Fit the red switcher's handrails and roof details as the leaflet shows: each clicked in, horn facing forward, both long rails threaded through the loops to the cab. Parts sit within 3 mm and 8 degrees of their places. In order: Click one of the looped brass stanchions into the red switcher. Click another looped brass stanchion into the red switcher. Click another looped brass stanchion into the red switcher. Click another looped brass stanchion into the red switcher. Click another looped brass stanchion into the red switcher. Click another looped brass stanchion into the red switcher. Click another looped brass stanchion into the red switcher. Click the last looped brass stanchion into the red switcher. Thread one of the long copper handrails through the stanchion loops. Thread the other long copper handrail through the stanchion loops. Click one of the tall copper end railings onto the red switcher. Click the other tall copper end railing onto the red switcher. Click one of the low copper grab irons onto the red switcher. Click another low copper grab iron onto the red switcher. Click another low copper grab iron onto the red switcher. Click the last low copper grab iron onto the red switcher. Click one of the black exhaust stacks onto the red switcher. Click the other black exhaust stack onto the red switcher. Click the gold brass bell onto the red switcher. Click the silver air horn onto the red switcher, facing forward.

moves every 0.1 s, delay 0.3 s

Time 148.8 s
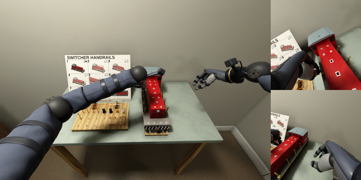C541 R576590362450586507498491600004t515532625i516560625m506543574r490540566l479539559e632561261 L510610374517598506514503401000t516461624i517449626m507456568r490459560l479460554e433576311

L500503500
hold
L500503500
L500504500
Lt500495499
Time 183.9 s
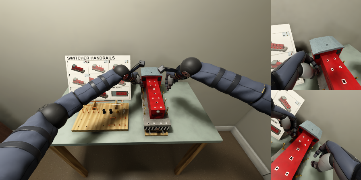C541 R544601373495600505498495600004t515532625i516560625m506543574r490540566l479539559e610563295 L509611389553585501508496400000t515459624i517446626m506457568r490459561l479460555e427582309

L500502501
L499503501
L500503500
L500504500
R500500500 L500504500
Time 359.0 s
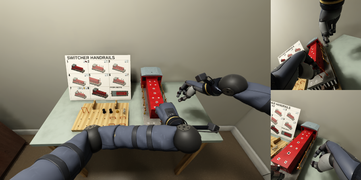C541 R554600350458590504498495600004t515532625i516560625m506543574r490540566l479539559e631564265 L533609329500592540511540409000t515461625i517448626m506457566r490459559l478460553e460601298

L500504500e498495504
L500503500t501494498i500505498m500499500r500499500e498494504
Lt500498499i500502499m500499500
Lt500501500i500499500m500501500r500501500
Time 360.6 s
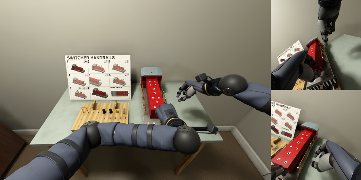C541 R554600350458590504498495600004t515532625i516560625m506543574r490540566l479539559e631564265 L534611329500592540511540409005t515467625i516439626m506456573r490460565l479462558e459598301

L499496500495501501500e500490506
Ll500499501
hold
hold
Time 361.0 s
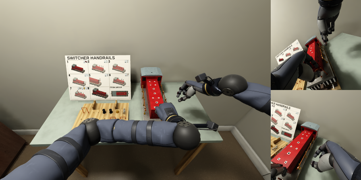C541 R554600350458591504498495600004t515532625i516560625m506543574r490540566l479539559e631564265 L533610329500594534510534406004t515467625i516439626m507457574r490460566l479462559e459594303

L501496501494501500500t500499500i500501500e500492504
L501494501490502501500t500494500i500505500e500486507
L500496501492501501500i500505500e500489505
Lt500494500i500506500
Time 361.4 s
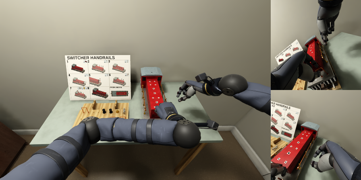C541 R554600350458590504498495600004t515532625i516560625m506543574r490540566l479539559e631564265 L534609329500595531509531405004t515467625i516439626m507457574r490460566l479461560e459593304

Lt500494500i501506500
Lt500497499
Lt500493498i501507498m500500499r500500499l500500499
Lt501489496i502511496m500500497r500500497l500500497
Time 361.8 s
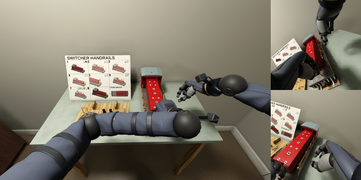C541 R554600350458590504498495600004t515532625i516560625m506543574r490540566l479539559e631564265 L534609329499597524508524403000t515459625i516446626m507457574r490460566l479461560e459590305

Li502511496m500500497l501500497
L500502500m500500497r500500497e498495503
L500503500m500500497r500500497l501499498e497492505
L499503500t501492498i501507498m500500497l500500498e497493504
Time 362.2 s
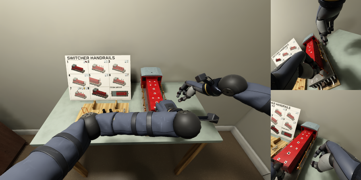C541 R554600350458590504498495600004t515532625i516560625m506543574r490540566l479539559e631564265 L534609329499597524508524403000t515458624i517448626m507457571r490460564l479461557e459590305

L499504500t501493498m500500497r500500497l500500498e498495503
L500504500m500500497l500500498e498494503
L500505500m500499498r499499498e498494503
L500506501l500499499e498495502
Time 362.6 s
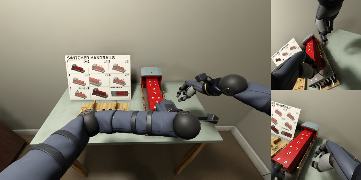C541 R554600350458591504498495600004t515532625i516560625m506543574r490540566l479539559e631564266 L534609329500597524508524403000t514457624i517449626m507457567r491460560l479460554e458587307

L500507501e498495502
Lr500499500e498495502
L499507500
Lt502493498
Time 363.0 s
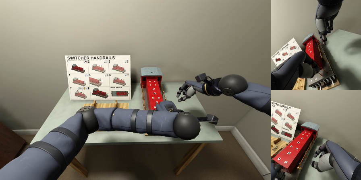C541 R554600350458591504498495600004t515532625i516560625m506543574r490540566l479539559e631564266 L534610330500597525508525403000t514457624i517449626m507456566r490459559l479459553e458584308

hold
hold
hold
L500505501e499498502
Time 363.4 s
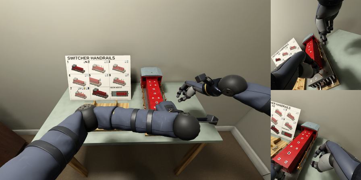C541 R554600350458591504498495600004t515532625i516560625m506543574r490540566l479539559e631564266 L534610329500597525508525403000t514456624i517449626m507456566r490458559l479459553e458583309

L499503501r500499499e499493503
L499501501m500500499e499491503
L500499501t501495498i500505498e499491503
L500499501t501499500i500501500m500500502r500500502l500500502e499491503
L499499501501500500500t500505500i499495500m500500506r500502503l500501504e499492503
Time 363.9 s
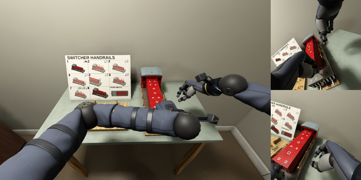C541 R554600350458590504498495600004t515532625i516560625m506543574r490540566l479539559e631564265 L534609329499597524508524403000t514457624i517449625m507456565r490458558l479459553e457580309

L499501500504500500500t501508500i499492500m500501507r500501503e500495501
L500503499506500500500t501509500m500500505l500501504e501499500
L500505498506500500500i499495500m500500503r500500502
L500505499506499500500t500502500r500500502
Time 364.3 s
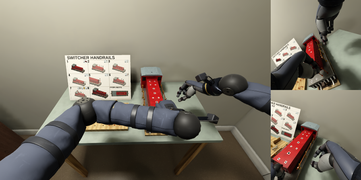C541 R554600350458590504498495600004t515532625i516560625m506543574r490540566l479539559e631564265 L534609329499596528508528404000t515462624i516444625m507457572r490459562l479460557e457577310

Lm500500501r500500502
L500501500501500500500r500500502l501500501
hold
Lt500495500i501504500r500501502
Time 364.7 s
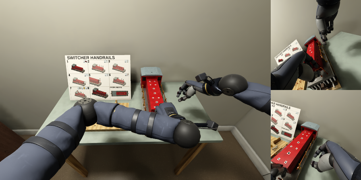C541 R554600350458590504498495600004t515532625i516560625m506543574r490540566l479539559e631564265 L534611329499594534509534406003t515466624i516441625m507456574r490459564l478461559e458577310

hold
Lt500495500i501505500
Lt500495500i500505500
Lt500498500
Lt500497499i500503499
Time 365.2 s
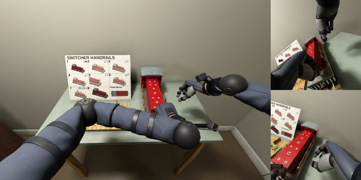C541 R554600350458590504498495600004t515532625i516560625m506543574r490540566l479539559e631564265 L534611329499594534509534406000t515462625i517444625m507456574r490460566l479461560e458577310

Lt501494497i501505497m500500497r500500497l500500498
hold
Lt500492498i501507498m500500497r500500497l500500497
Lm500500497r500500497
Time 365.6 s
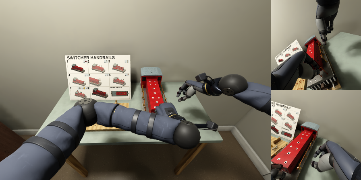C541 R554600350458590504498495600004t515532625i516560625m506543574r490540566l479539559e631564265 L534611329499594534509534406000t515461625i516446626m507456574r490460566l479461560e458577310

Lm500500497r500500497l500500498
Lt501494498m500500497l500499498
hold
L500499500m500500498r500499499l500499498
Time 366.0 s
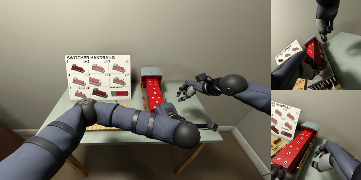C541 R554600350458590504498495600004t515532625i516560625m506543574r490540566l479539559e631564265 L534611329499594534509534406000t514460624i516446626m507456569r490460562l479461556e458577310

L500498500
L500497500
Lt501493498r499499499
hold
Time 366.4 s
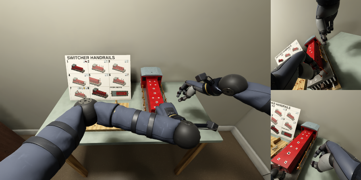C541 R554600350458590504498495600004t515532625i516560625m506543574r490540566l479539559e631564265 L534610329499594534509534406000t515460624i516446626m507456566r490459560l478459554e458577310

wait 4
L500498500
L500497500
L500495499
L500494499
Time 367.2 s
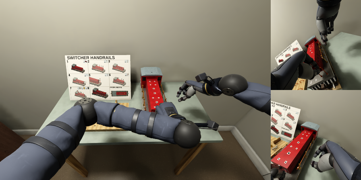C541 R554600350458590504498495600004t515532625i516560625m506543574r490540566l479539559e631564265 L534610329499594534509534406000t515460624i516446626m507456566r490459559l478459553e458577310

L500494500
L500495500
L499495500
L499496500
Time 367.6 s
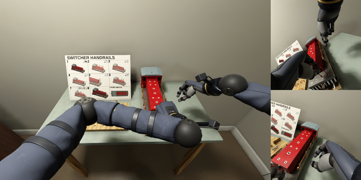C541 R554600350458590504498495600004t515532625i516560625m506543574r490540566l479539559e631564265 L534607329499594534509534406000t515460624i516446626m507456566r490459559l478459553e458576310

L500498500
hold
hold
hold
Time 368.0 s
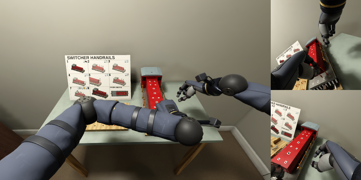C541 R554600350458590504498495600004t515532625i516560625m506543574r490540566l479539559e631564265 L534606329499594534509534406000t515460624i516446626m507456566r490459559l478459553e458575310

hold
L499501500500497499500
L499502500500495498500
L500502500501497498500
L500502500
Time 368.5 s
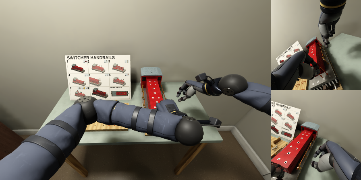C541 R554600350458591504498495600004t515532625i516560625m506543574r490540566l479539559e631564265 L534606329499594534512534407000t515460624i516446626m507456566r490459559l478459553e459576310

L499503500
hold
L500501500
hold
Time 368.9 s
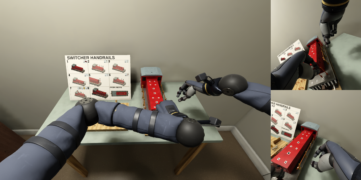C541 R554600350458590504498495600004t515532625i516560625m506543574r490540566l479539559e631564265 L534607329500594535514534407000t515460624i516446626m507456566r490459559l478459553e459577310

hold
hold
hold
L499500500
L499501500
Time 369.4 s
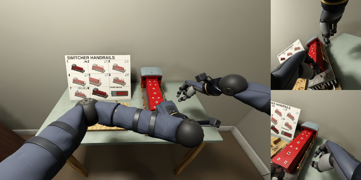C541 R554600350458590504498495600004t515532625i516560625m506543574r490540566l479539559e631564265 L533607329500594535513534407000t515460624i516446626m507456566r490459559l478459553e459577310

hold
L500502499
L500502499
L500503499
L500503500
L500503500
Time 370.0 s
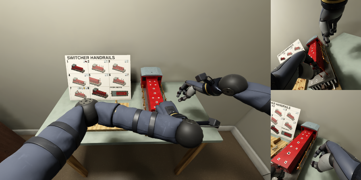C541 R554600350458590504498495600004t515532625i516560625m506543574r490540566l479539559e631564265 L533608329500594535513534407000t515460624i516446626m507456566r490459559l478459553e459578310

L500503500
L500503500
L500502500
L500502500
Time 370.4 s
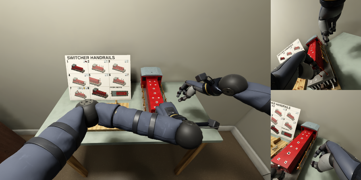C541 R554600350458590504498495600004t515532625i516560625m506543574r490540566l479539559e631564265 L534610329500594535513534407000t515460624i516446626m507456566r490459559l478459553e459578309

L500502500
L500502500
hold
L499501500e500497501
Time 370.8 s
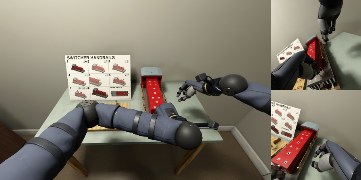C541 R554600350458590504498495600004t515532625i516560625m506543574r490540566l479539559e631564265 L534611329500594535514534407000t515460624i516446626m507456566r490459559l478459553e459579309

hold
L500501500
hold
hold
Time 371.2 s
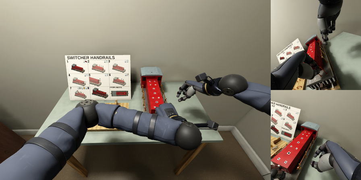C541 R554600350458590504498495600004t515532625i516560625m506543574r490540566l479539559e631564265 L534611329500594535514535407000t515459624i516446626m507456566r490459559l478459553e459578310

hold
L500500500
L500499500
L500498500
L500498500
hold
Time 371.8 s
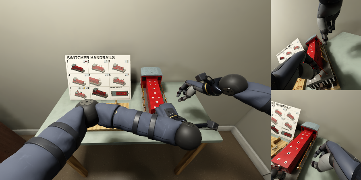C541 R554599350458590504498495600004t515532625i516560625m506543574r490540566l479539559e631564265 L534611329500594535513534407000t515459624i516447626m507456566r490459559l478459553e459578309

hold
hold
hold
hold
hold
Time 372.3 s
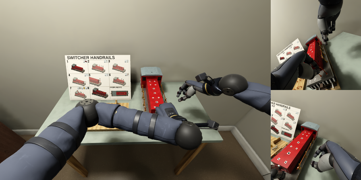C541 R554599350458590504498495600004t515532625i516560625m506543574r490540566l479539559e631564265 L534610329500594535513534407000t515459624i516447626m507456566r490459559l478459553e459578310

L499501500t501496499i501506498
Lt500499500i500502500
Lt500501500i500499500
Lt500502500i500498500
Lt500503499i500497499
Lt500503500i499494500
Lt500504500i499494499m500500504r500500502l500501502
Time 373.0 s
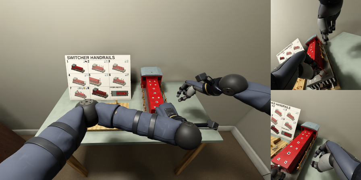C541 R554599350458590504498495600004t515532625i516560625m506543574r490540566l479539559e631564265 L534611329500594535514535407000t514462625i516447626m507456566r490459559l478459553e459578310

Lm500500505r500500503l501502503
Li500498500m500500505r500500504
Lt501500500m500501503l501501503
Lm499500502r500500502
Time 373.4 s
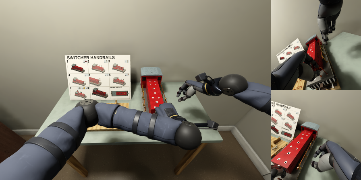C541 R554599350458590504498495600004t515532625i516560625m506543574r490540566l479539559e631564265 L534611329500594535513534407002t514466625i516441625m507456570r490459561l479461556e459578310

Lm499500502r500500502
L500500500499500500500l500500501
L500497500497501500500
L500494500495502501500m500500501r500501501l500499501
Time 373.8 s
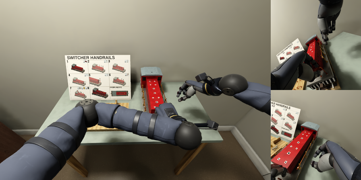C541 R554599350458590504498495600004t515532625i516560625m506543574r490540566l479539559e631564265 L534611329500594535513534407002t515466625i516440626m506456573r490459564l479462558e459578310

L500493500494503501500e496488504
L500494501493504501500r500501501e495482505
L500496501495503501500e496487504
hold
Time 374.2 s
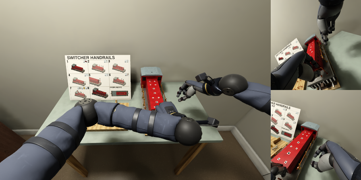C541 R554599350458590504498495600004t515532625i516560625m506543574r490540566l479539559e631564265 L534609329500596529511528405002t515466625i516440626m506457574r490459565l479461559e458576310

hold
hold
Lt500495500i500505500
hold
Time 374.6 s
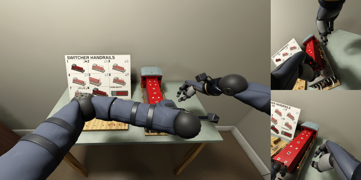C541 R554599350458590504498495600004t515532625i516560625m506543574r490540566l479539559e631564265 L534608329500597524508524403002t515466625i516440626m506457574r490460566l479461559e457572311

Lt500495500i501506500
Lt500495500i501506500
Lt500497499i501504499
Lt500491497i501509497m500500497r500500498l500500498
Lt501489496i502510496r500500497l501500497
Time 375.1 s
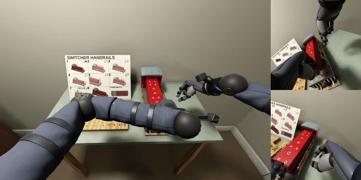C541 R554599350458590504498495600004t515532625i516560625m506543574r490540566l479539559e631564265 L534608329500597524508524403000t515461625i516445626m506457574r490460566l479461559e457573311

Lt500494499i500502499m500500497r500500497
L499501500t500495499i499500500r500499499l500500499
L499503500t500496499i499499500m500500501r500499501l500500501
L500503499i500499500m500500502r500500502l500500502
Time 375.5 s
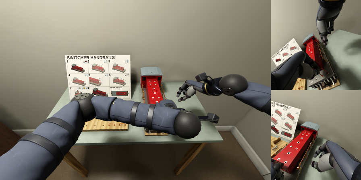C541 R554599350458590504498495600004t515532625i516560625m506543574r490540566l479539559e631564265 L534608329500597524508524403000t515461625i517451625m506456571r490460563l479461557e457573311

L500503499t501488497i501508497m500500499r500500499l501500500
L500504500m500500497r500500497l500500498
L500504500
L500505500m501500497r500500497l500500498
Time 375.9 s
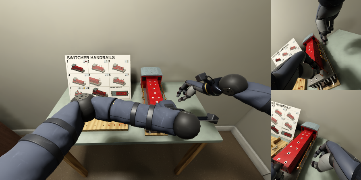C541 R554599350458591504498495600004t515532625i516560625m506543574r490540566l479539559e631564265 L534609329500597524508524403000t514459625i517451625m506456572r490460564l479461558e457573311

Lt502489497m501500497l501499498
Lr500499498
Lm500499498l500499498
Lr500499499
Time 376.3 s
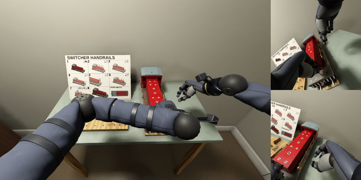C541 R554599350458591504498495600004t515532625i516560625m506543574r490540566l479539559e631564266 L534609329500597525508525403000t514458625i517452625m506456568r490460561l479461555e457573311

Lr500499499
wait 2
L499503501
L499502501r500500499
L500501501t502490497i501506498
L500499501t502491497
Lt501495498i500502499m500501502r500500502l500500502
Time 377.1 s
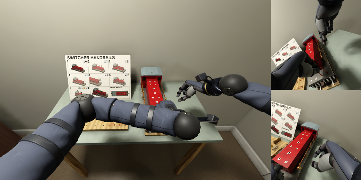C541 R554599350458591504498495600004t515532625i516560625m506543574r490540566l479539559e631564266 L534609329500597525508525403000t514458625i517452625m507455566r490458558l478459553e457573311

L500499500t501502499i499495500m500501505r500500504l500500503
Lt501507499i499490500m500500506r500501504l500501503
Lt501507499i498489501m499500506
Li499492500r500500502l500500502
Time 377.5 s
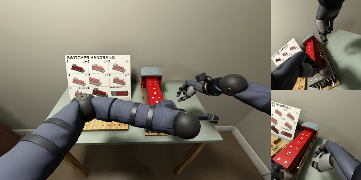C541 R554599350458590504498495600004t515532625i516560625m506543574r490540566l479539559e631564265 L534609329500597524508524403000t514459625i517451625m507456567r490458559l478459554e457573311

Lm500500502r500500502l500500502
hold
Lr500500502l500500501
L500502500503500500500r500501502l501501502
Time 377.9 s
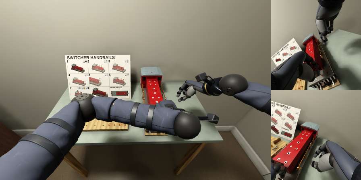C541 R554599350458590504498495600004t515532625i516560625m506543574r490540566l479539559e631564265 L534608329500597524508524403002t515466624i516441626m506456574r490459564l478460558e457573311

L500504499507499500500
L500505498507499500500
L500504499506500500500
L499503500
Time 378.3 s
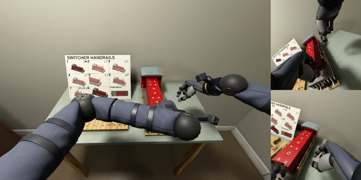C541 R554599350458591504498495600004t515532625i516560625m506543574r490540566l479539559e631564265 L534609329500596529508529405003t515466624i516441626m506456574r490460566l479461559e458573311

L499501500
hold
hold
hold
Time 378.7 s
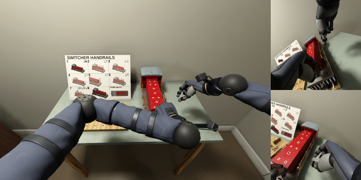C541 R554599350458590504498495600004t515532625i516560625m506543574r490540566l479539559e631564265 L534610329500594534508534406003t515466624i516441626m506456574r490460566l479461560e458574311

Lt500496500i501505500
L500500500
Lt500496500i501506500
Lt500496500i500505499
hold
Lt501500500i500502499
